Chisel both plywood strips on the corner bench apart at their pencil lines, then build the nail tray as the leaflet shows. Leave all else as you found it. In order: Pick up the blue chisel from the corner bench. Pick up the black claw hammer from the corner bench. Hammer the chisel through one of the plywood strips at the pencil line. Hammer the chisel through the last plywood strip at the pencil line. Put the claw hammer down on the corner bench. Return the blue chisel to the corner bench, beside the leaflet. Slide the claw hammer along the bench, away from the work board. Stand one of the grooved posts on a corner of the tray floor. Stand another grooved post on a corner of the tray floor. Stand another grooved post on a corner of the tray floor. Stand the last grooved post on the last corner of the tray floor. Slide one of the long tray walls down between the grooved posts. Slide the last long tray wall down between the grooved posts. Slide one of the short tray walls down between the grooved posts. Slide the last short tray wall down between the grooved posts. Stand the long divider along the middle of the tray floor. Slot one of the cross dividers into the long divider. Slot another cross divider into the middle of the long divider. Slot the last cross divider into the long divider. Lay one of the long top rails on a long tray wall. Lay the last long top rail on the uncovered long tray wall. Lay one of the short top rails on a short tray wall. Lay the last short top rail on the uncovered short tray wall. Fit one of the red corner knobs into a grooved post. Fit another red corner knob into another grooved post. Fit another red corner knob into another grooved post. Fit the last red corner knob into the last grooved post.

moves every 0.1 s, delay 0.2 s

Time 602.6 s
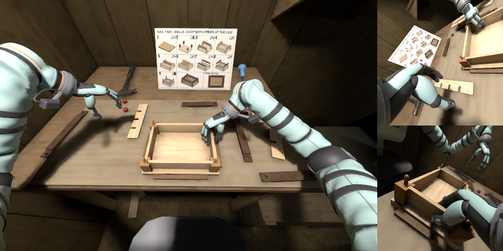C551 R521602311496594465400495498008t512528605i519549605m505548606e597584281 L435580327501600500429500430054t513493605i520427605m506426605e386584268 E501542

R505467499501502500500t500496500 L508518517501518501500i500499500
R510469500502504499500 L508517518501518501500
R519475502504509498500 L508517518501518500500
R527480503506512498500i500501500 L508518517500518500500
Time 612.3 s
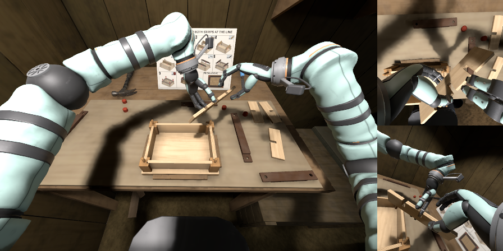C551 R529564329445583505439455565031t513518605i520562605m505561606e610582272 L516570324563542435530409470038t514486605i520435605m506435605e435541303 E501542

R486517500t500504500i500495500m500494500
R491510499t500504500i500495500m500494500 L499498498
R496504498t500505500i500494500m500494499
R498500498i500494500m500494499
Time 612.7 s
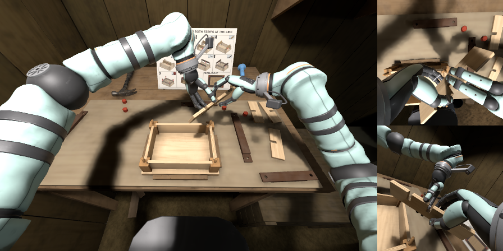C551 R524571329445583505439455565022t513522605i520557605m505555606e606587271 L516570324563542435530409470038t514486605i520435605m506435605e435541302 E501542

R499499499t500505500i500494500m500494500
Rt500505500i500494500m500495500
Rt500505500i500494500m500495500
Rt500505500i500494500m500494500
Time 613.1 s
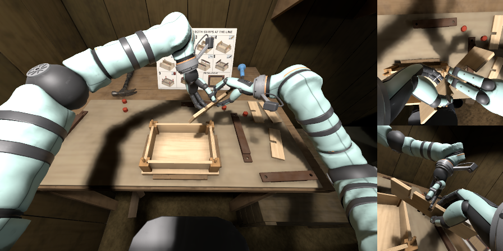C551 R524572329445583505439455565008t513528605i520550606m505548606e606588271 L516570324563542435530409470038t514486605i520435605m506435605e435541303 E501542

Rt499500500i500494500m500499500
Rt500505498i499497499m500498498 Lt501476494
Rt501513495i498495497m500495496
Rt502521492i498493496m499492496
